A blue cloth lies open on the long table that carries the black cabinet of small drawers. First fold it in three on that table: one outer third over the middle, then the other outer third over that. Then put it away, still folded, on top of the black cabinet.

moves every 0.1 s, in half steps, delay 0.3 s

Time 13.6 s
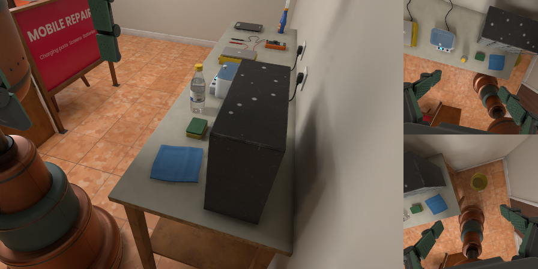C542 R466540307500600500470500405138e396485256 L502517455500600500470500405138e441464390

hold
R500502500 L500502500
R500508500e502514501 L500508500e505524497
R500520500e502528499 L500520500e509544496
R498532501e502542499 L500532500e512562495
R500540500e502550499 L500540500e511568497
R500548500e502556499 L500550500e511576497
R500558500e502562499 L498558501e511582497
R500564500e503566497 L500564500e512582495
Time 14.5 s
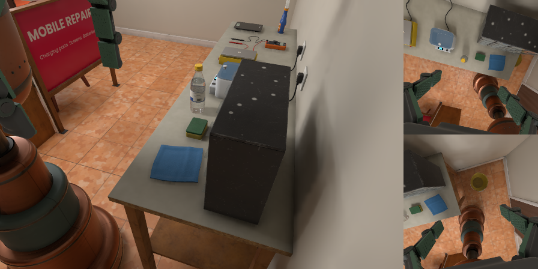C542 R466544307500600500470500405138e397489256 L502521455500600500470500405138e442470390

R500558500e503562497 L500558500e511574497
R500552500e503556497 L500552500e509566498
R498548501e503552497 L498548499e509564498
R498546499e503550497 L498546499e507560498
R500544500e503550497 L500544500e507556498
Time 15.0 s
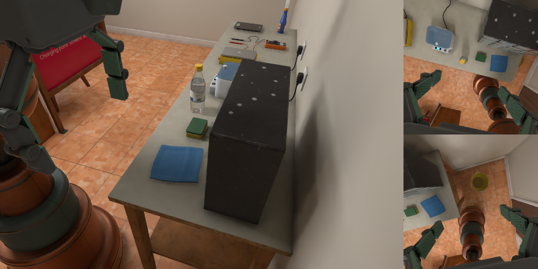C542 R466557307500600500470500405138e397503255 L502534455500600500470500405138e445488389

R501544498e503548497 L499544502e506554500
R500548500e505552497 L499548502e509560498
R498540501e505546497 L498542499e508554500
R499546502e505550497 L500546500e509558498
R500542500e505546497 L500542500e507554498
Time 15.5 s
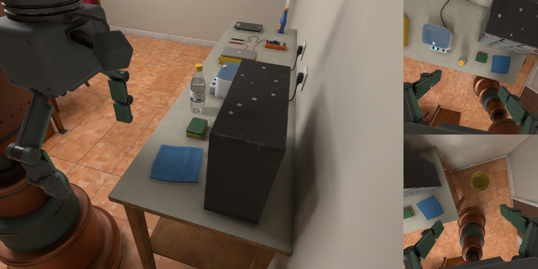C542 R466568307500600500470500405138e398515255 L502544455500600500470500405138e446502388

R498550499e505552497 L500548500e509560498
R500548500e505554495 L500550500e509562498
R498552501e505558495 L500552500e511566499
R500554500e507560496 L500554500e511568497
R500552500e507558496 L500552500e511566497
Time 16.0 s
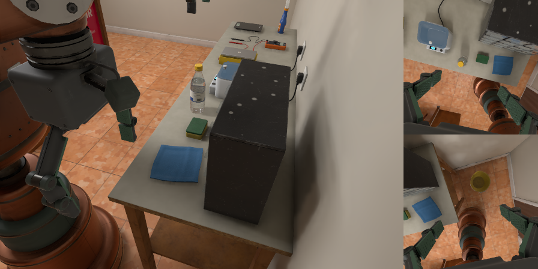C542 R466578307500600500470500405138e399526254 L502555455500600500470500405138e448515388

R500546500e507552496 L498546501e511560497
R500544500e507550496 L498544501e513558497
R498548501e508554494 L498548501e513562497
R498554499e508558494 L500554500e515568498
R500550500e508556494 L500550500e515566498
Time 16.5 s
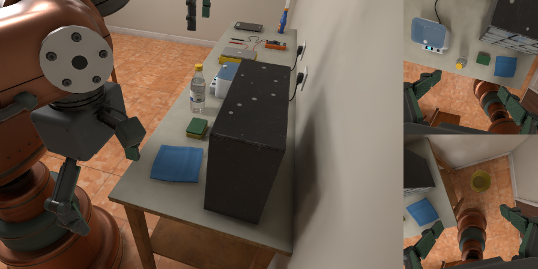C542 R466590307500600500470500405138e400539253 L502567455500600500470500405138e451530387

R500544500e508554494 L500546500e515564498
R498538501e510550494 L498538501e515560500
R498530499e508546494 L498530501e516554502
R500520500e507532496 L498520499e512542503
Re504518499 Le508526502
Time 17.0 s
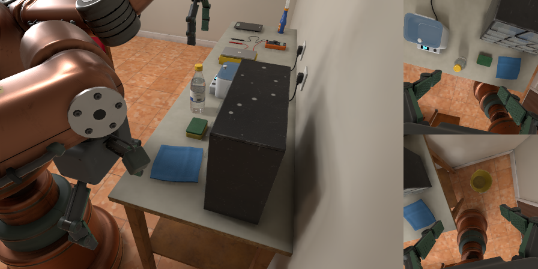C542 R466601307500600500470500405138e402552251 L502578455500600500470500405138e454544386

R498500501
L498500501
hold
hold
hold
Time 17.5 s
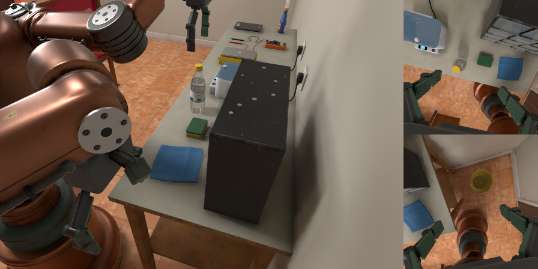C542 R466605307500600500470501405138e403558250 L502582455500600500470500405138e456553387

R503508519500498500492
R510518542500496500479
R519528569500494500500
R523534585500494500474
R525538595500492500500
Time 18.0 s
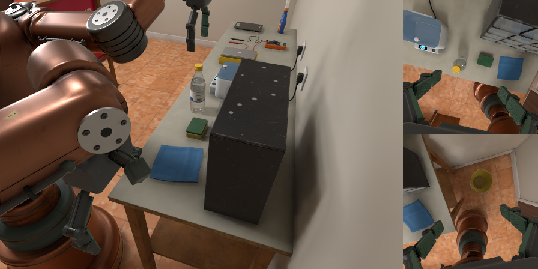C542 R466606308500600500470501405136e403559251 L502582455500600500470500405138e456553387

R524540599500492500477
R526542598501492498500
R526540598501492498477
R525540593501492498500
R522538589500490500479
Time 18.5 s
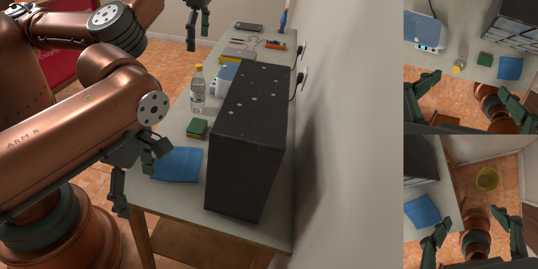C542 R471613326499600500475500403100e415562263 L502582455500600500470500405138e456553387

R520538582501490498500
R519540577501492498482
R520550580501492498500
R522560582501494498487
R520570580501494498500
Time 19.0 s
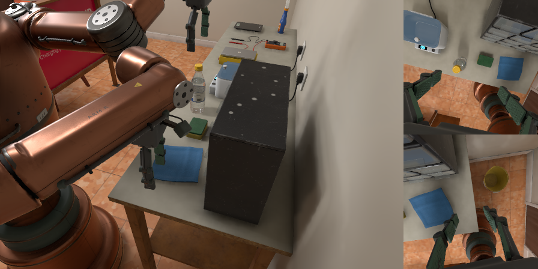C542 R477623347499600500482500402065e425566279 L502583455500600500470500405138e456553387

R518572567501494498489
R512562551
R507546535501496498500
R505526520
hold
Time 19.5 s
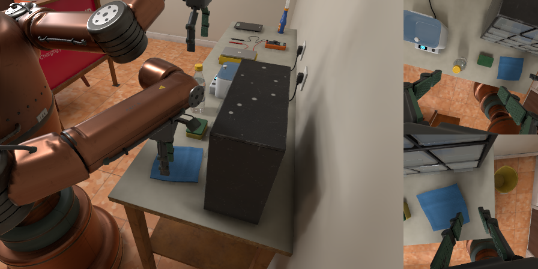C542 R482636365499600499487499401041e431573295 L502583455500600500470500405138e456553387

hold
hold
hold
hold
R501520496
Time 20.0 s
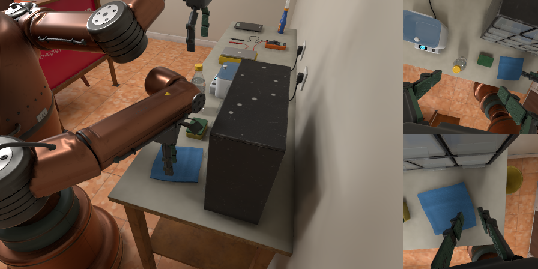C542 R483643370500600499489499401040e432576300 L502583455500600500470500405138e456553387

R504540491500502500500
R505552489
R504548491500502500500
R503540497
R501536498
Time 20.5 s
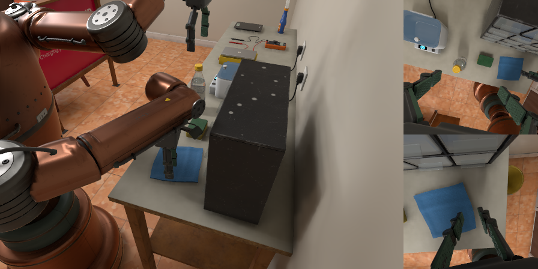C542 R483647369500600500488500401040e432578300 L502583455500600500470500405138e456553387

R498532499
R498528499
R500518500
hold
hold
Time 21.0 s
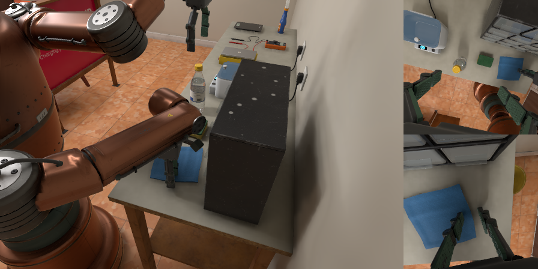C542 R484656368500600500488500401040e431583300 L502583455500600500470500405138e456553387

hold
R499504498498500501493
R498500499498502501486
R500500500
R500502500498500499486
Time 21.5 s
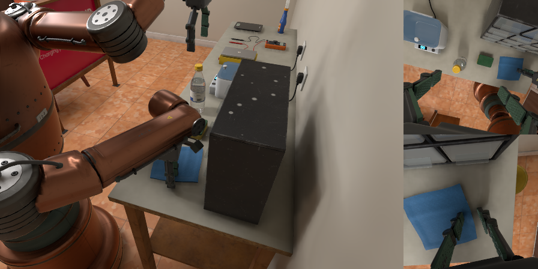C542 R484657369500600501488501401040e431584300 L502583455500600500470500405138e456553387

hold
R498500501500500500490
R499500502
R499500502500500500492
hold
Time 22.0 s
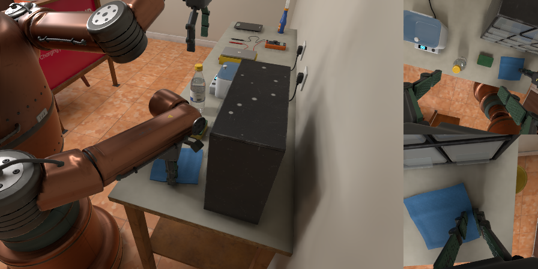C542 R484657369500600500488500401019e431583300 L502583455500600500470500405138e456553387

R499500502500500500495
hold
R501498504
R501482513
R502468523498500499500
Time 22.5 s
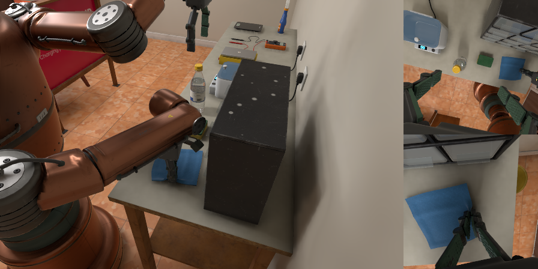C542 R484657369500600500487500401004e431583301 L502583455500600500470500405138e456553387

R503462536492500500500
R503468542485500502500
R506480549479500503500
R507488552475500502500
R506502549475500502500
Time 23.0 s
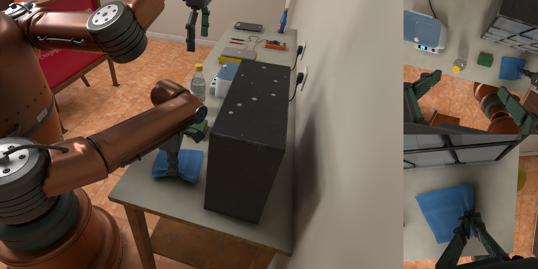C542 R485652374499600498487498401004e432581305 L502582455500600500470500405138e456553387

R503514542477500500490
R503524534482500499500
R504526526485498500500
R502516517490498499500
hold
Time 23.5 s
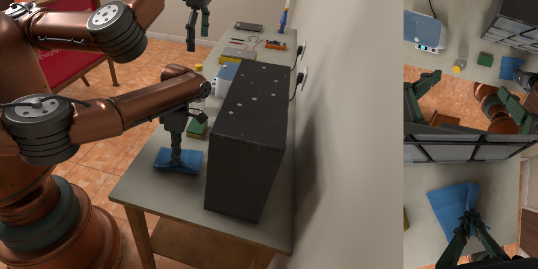C542 R486652385496598480487479403004e434576329 L502583455500600500470500405138e456553387

hold
R499500498
hold
hold
hold
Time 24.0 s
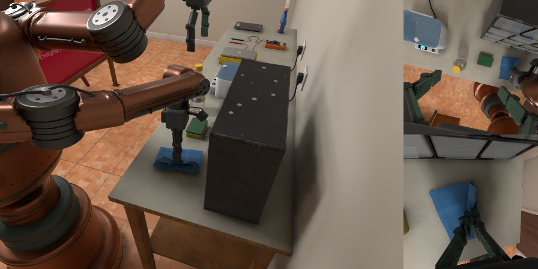C542 R486654387497596474488474404003e432577340 L502583455500600500470500405138e456553387

hold
R498500485
R496500474500500500510
R498500477500500500508
R498498493502500501519
R500496508
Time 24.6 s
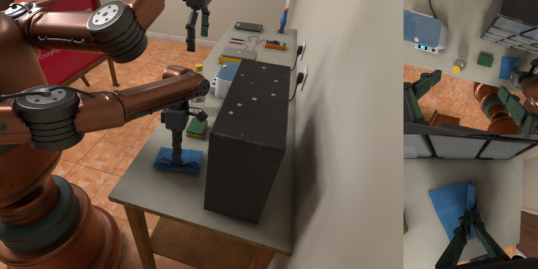C542 R486654386497596474488474404003e432577339 L502583455500600500470500405138e456553387

R500496515500500500518
R502490515504500501500
R502480515508502500508
R502466523517502498500
R502458538526500496505
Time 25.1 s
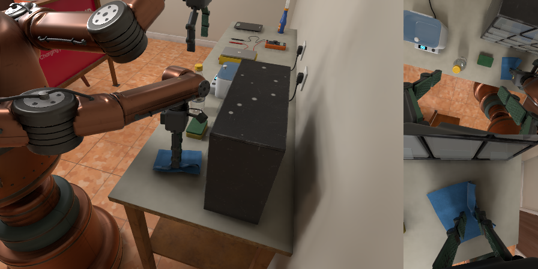C542 R486654386497597475488474404030e433577337 L502583455500600500470500405138e456553387

R505462559528498495500
R507472576528498497500
R507484576521498497500
R508490558517500498500
R504494532
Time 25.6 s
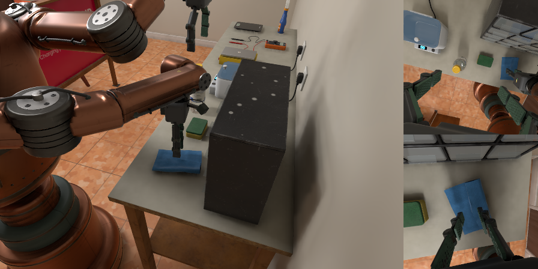C542 R487647394499600490488490401039e434575333 L502582455500600500470500405138e456553387

hold
hold
hold
hold
R498514493500492500500
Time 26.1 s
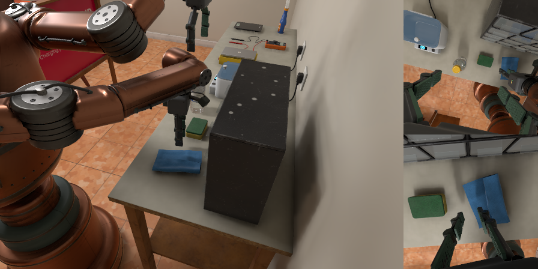C542 R488645404500600500488499401039e433575338 L502583455500600500470500405138e456553387

R494528490500486500500
R493538488500484500500
R494534490500488500500
R498530493500492500500
R497530495
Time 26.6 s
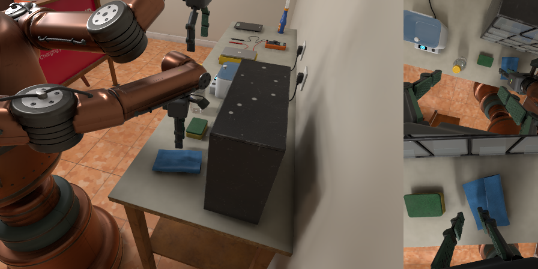C542 R488648403500600499493499400039e433576337 L502583455500600500470500405138e456553387

R499530498
R499526498500500500494
R501516498
R501508498501500498489
R501502498
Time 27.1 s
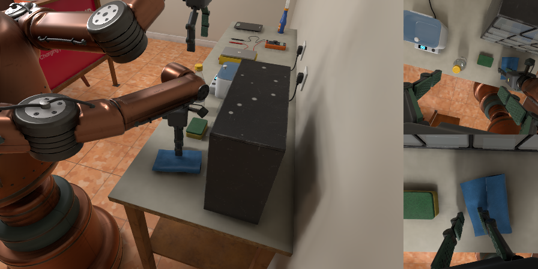C542 R487655402500600499498499400039e433580335 L502583455500600500470500405138e456553387

R499502498502500501490
hold
R499500498500500500490
R499500498500500500500
R499500498500500500492
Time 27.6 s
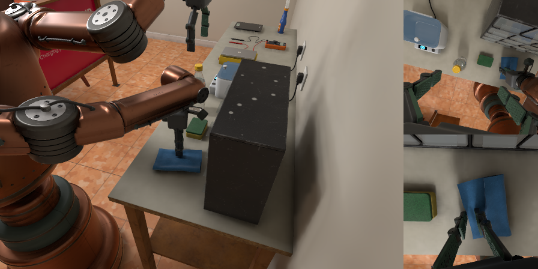C542 R488657401500600500498500400020e432581335 L502583455500600500470500405138e456553387

hold
R499500496500500500495
hold
R499496496
R499484489
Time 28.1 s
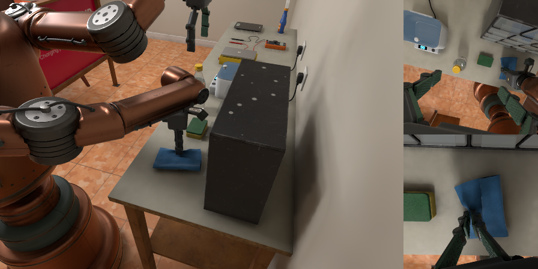C542 R487657401500600500498500400005e433581334 L502583455500600500470500405138e456553387

R499468479502500501500
R500464469508500500500e506496444
R500468461515500500500e505506425
R499480456520500501500
R498488454525500500500
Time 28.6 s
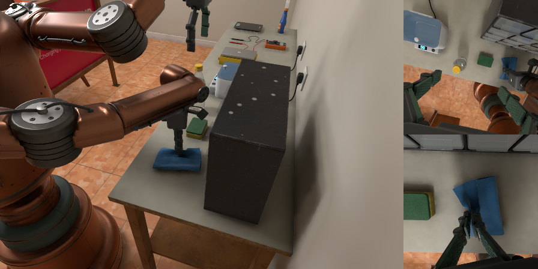C542 R487653398500600500498500400004e433580331 L502583455500600500470500405138e456553387

R497502456525500500500
R499514458523500500490
R498522467520500501500
R498522475516500502500
R498516485510500501500
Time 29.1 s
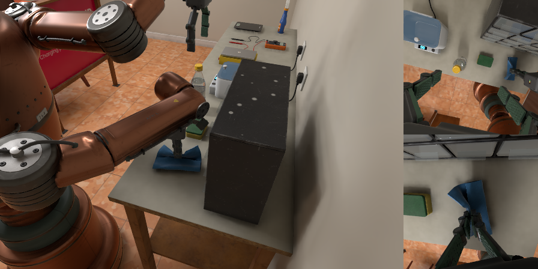C542 R487650388501599517498517401004e433584311 L502583455500600500470500405138e456553387

hold
hold
hold
hold
hold
